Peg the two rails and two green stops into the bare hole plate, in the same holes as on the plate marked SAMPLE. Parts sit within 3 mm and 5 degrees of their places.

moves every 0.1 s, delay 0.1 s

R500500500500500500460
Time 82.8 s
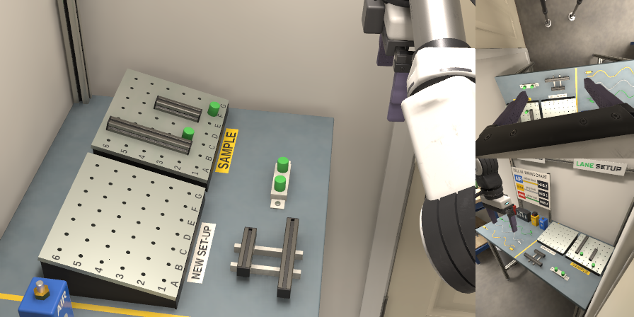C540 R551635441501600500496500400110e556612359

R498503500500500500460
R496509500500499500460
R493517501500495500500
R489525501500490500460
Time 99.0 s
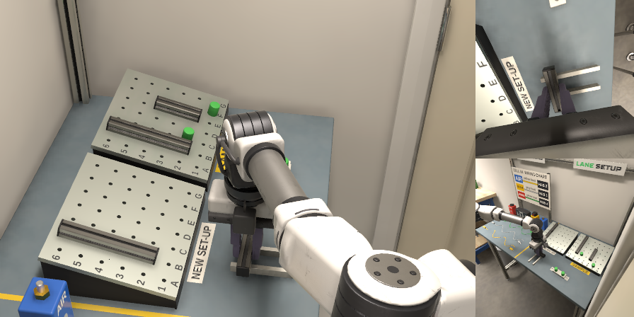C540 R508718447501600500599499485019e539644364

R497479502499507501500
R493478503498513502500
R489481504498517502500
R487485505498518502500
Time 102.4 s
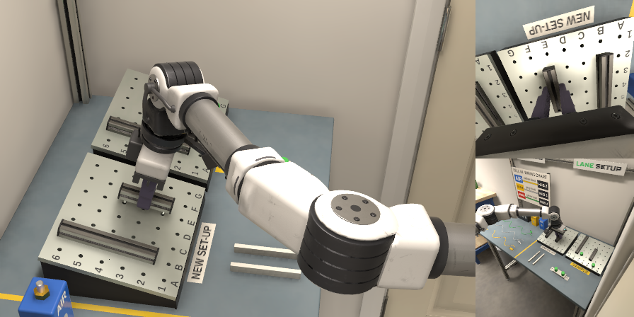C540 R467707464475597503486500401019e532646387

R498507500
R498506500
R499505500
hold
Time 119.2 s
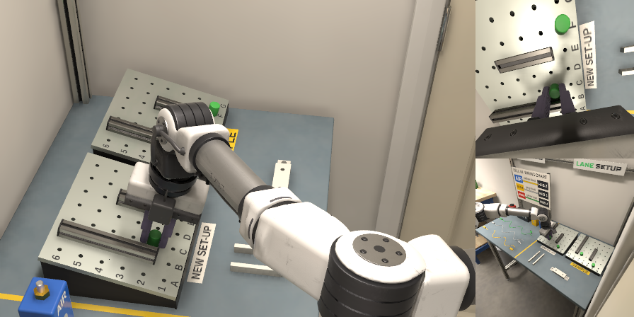C540 R472712447476597503596524486031e536644370

hold
R501496500
R502491500
R505481500
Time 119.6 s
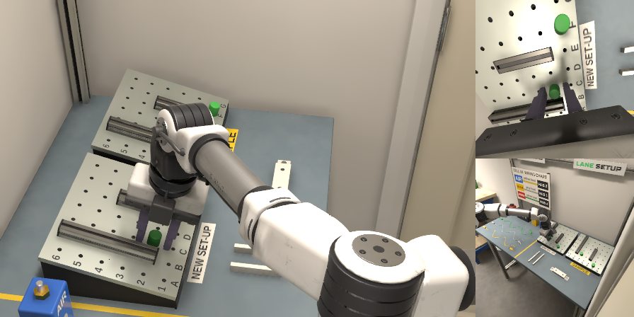C540 R472711447476597503596524486032e537643370

R509469500
R514460504
R519457509
R522459514
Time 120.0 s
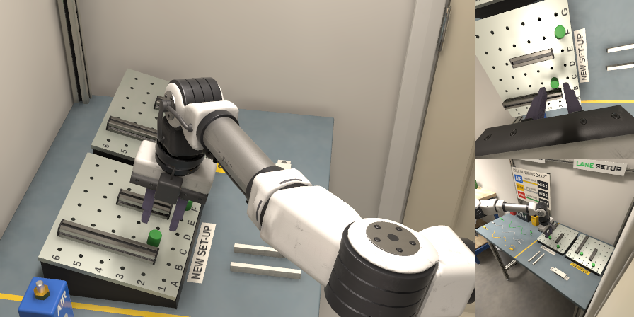C540 R477696448476597503596524486032e539635369

R522463516e504483506
R519471514e499496506
R512481510e497503505
R506491506
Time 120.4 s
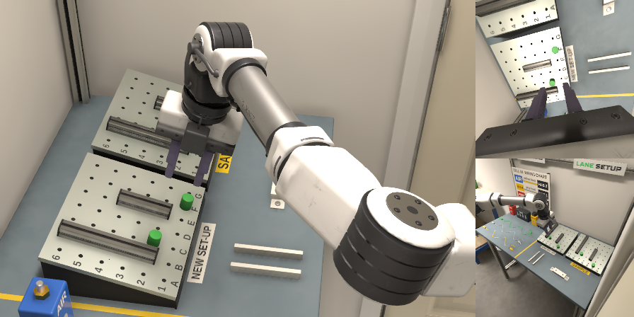C540 R485682454476597503596524486032e540631372

hold
R501499500
hold
hold
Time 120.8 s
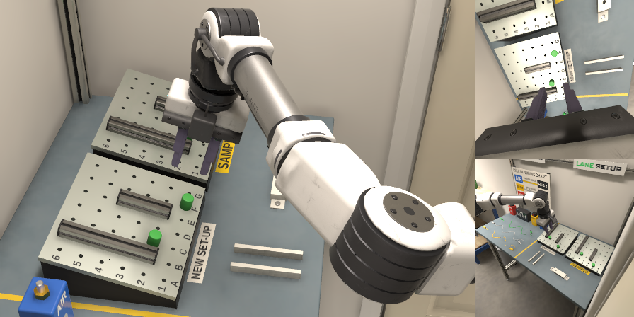C540 R486680455476597503596524486032e540631372

hold
hold
hold
hold
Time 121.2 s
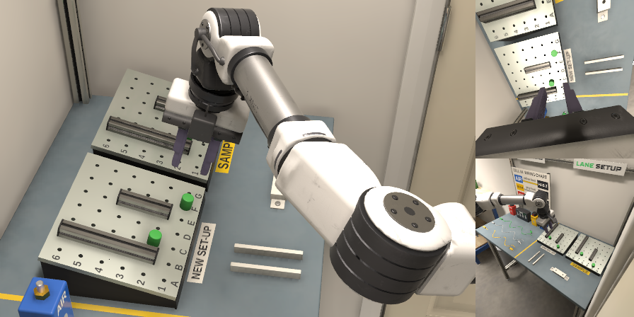C540 R486680455476597503596524486032e540631372

hold
hold
hold
hold
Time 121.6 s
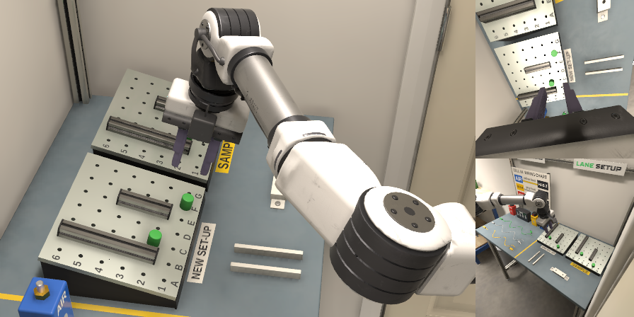C540 R486680455476597503596524486032e540631372

done
